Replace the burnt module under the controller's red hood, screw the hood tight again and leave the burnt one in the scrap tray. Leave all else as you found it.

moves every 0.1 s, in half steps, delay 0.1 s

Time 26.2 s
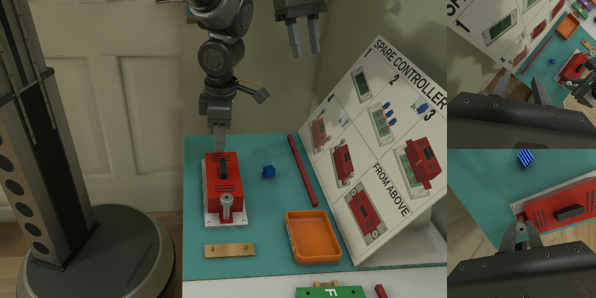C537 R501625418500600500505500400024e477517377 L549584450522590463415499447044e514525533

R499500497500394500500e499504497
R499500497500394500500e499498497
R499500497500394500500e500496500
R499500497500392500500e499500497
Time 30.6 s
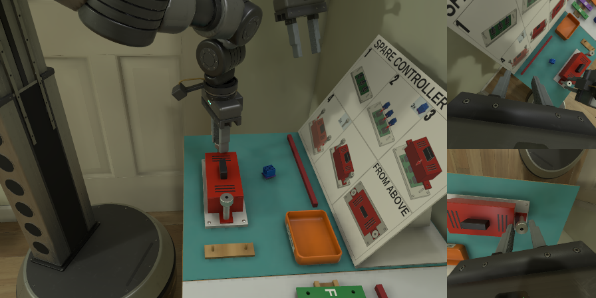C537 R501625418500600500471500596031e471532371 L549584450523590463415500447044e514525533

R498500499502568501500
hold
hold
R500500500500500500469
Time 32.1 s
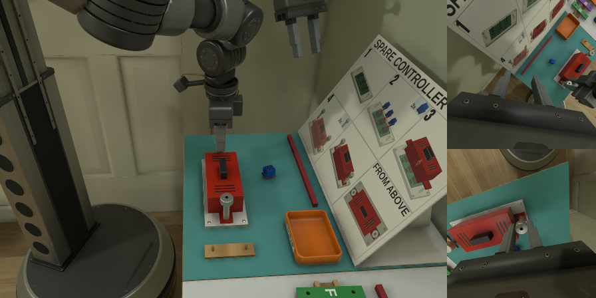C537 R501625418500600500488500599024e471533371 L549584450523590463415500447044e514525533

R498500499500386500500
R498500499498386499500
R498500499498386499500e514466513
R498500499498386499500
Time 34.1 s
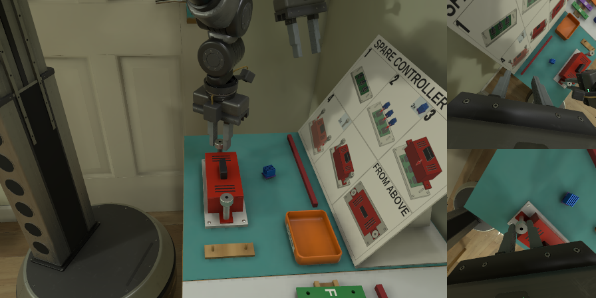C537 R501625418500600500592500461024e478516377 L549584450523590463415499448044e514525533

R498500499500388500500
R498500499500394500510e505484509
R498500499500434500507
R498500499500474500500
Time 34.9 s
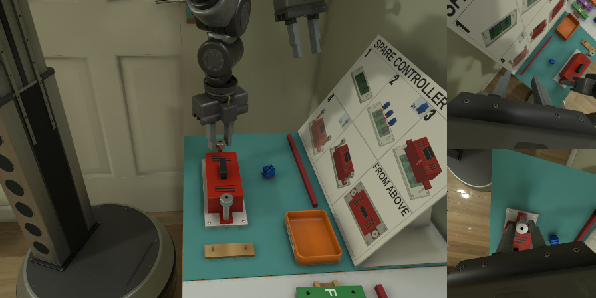C537 R500625418500600500586500551031e478514378 L549584450523590463415500448044e514525533

hold
R500500500500548500500
R500500500500594500500
R500500500500610500500
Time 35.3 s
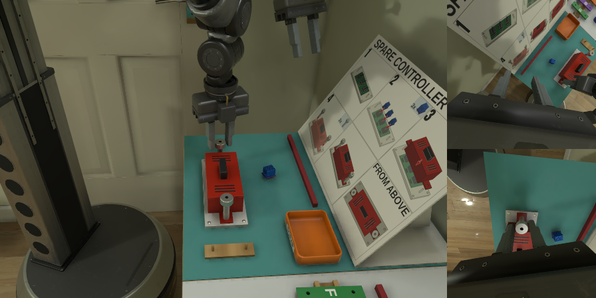C537 R500625418500600500596500529031e478515377 L549584450523590463415499447044e514525533

R501500498500612500500
R500500500500614500500
R500500500500614500500
R500500500500614500500
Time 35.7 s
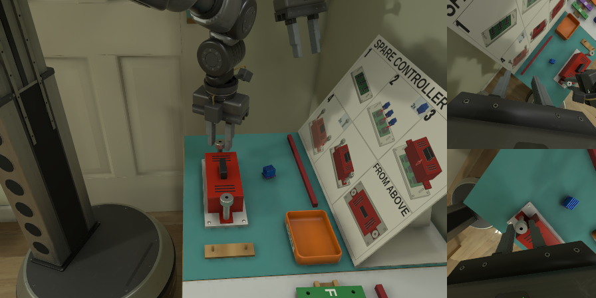C537 R501625418500600500586500449031e475522373 L549584450523590463415499447044e514525533

R500500500500612500500
R498500499500612500500
R499500502498612499500
R500500500498612499500e491520500
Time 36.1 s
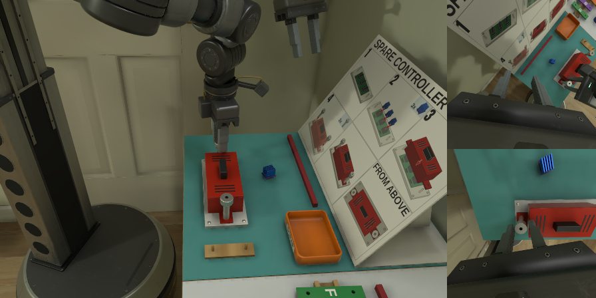C537 R501625418500600500519500402031e472529371 L549584450523590463415499447044e514525533

R500500500500612500500e497508501
R500500500500612500500e500500500
R500500500500614500500e500502500
R500500500500614500500e500500500
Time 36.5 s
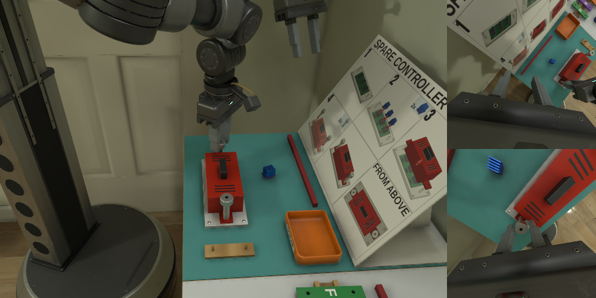C537 R501625418500600500440500420031e471532371 L549584450523590463415499447044e514525533

R498500499500612500500e500502500
R499500502500612500500e500500500
R499500502500612500500e502496501
R500500500500614500500e501498503
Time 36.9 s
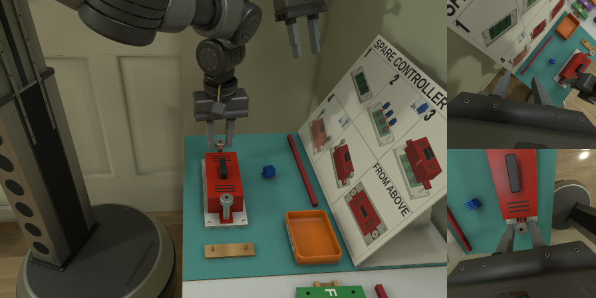C537 R500625418500600500400500491031e471532371 L549584450523590463415500447044e514525533

R500500500500612500500e500500500
R500500500500614500500e500500500
R500498500500612500500e498502499
R500498500500612500500e500500500
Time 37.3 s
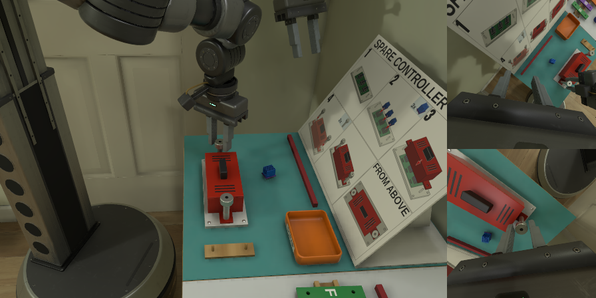C537 R501625418500600500426500568031e471532371 L549584450522590463415499447044e514526533

R498500499500614500500e498502499
R500500500500614500500e500500500
R500500500502608501500
R500500500502566501500
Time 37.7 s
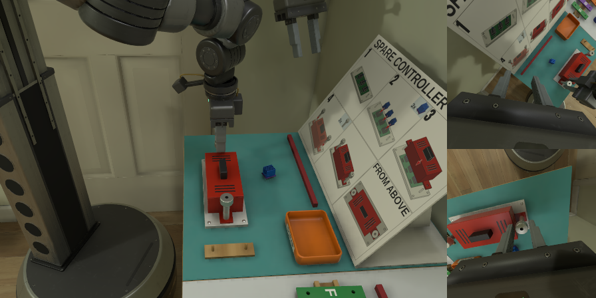C537 R501625418500600500501500600031e471532371 L549584450523590463415500447044e514525533

R498500499500524500500
hold
R500500500500498500469
R500500500
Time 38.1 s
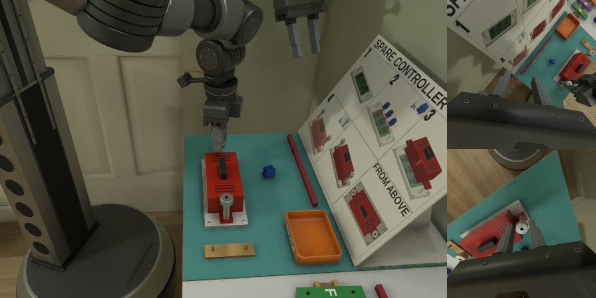C537 R501625418500600500521500598031e470534371 L549584450523590463415500447044e514525533

R500500500500500500500
hold
hold
hold
R498500499500454500500
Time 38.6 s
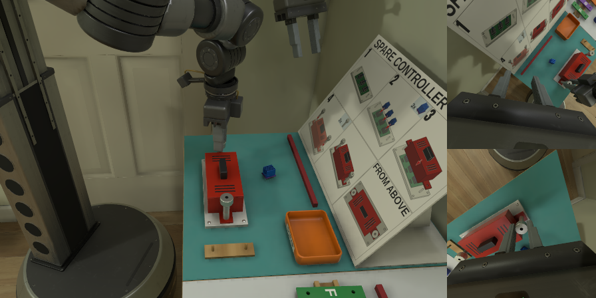C537 R501625418500600500521500598024e470534371 L549584450523590463415499447044e514525533

R498500499500406500500e514472504
R498500499500386500500
R498500499500388500500
R498500499500386500500
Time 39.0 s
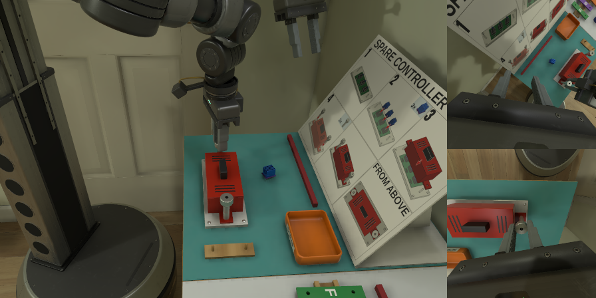C537 R501625418500600500458500591024e472530371 L549584450523590463415500447044e514525533

R498500499498386499500e513468510
R498500499498386499500
R498500499500388500500e515464516
R498500499500388500500
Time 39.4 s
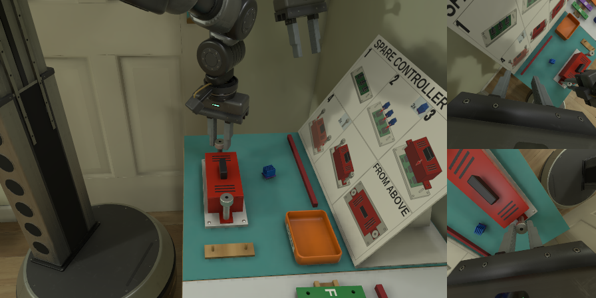C537 R501625418500600500404500529024e475523373 L549584450523590463415500447044e514525533

R498500499498386499500
R498500499498388499500
R498500499500386500500e505488509
R498500499500388500500e500500500
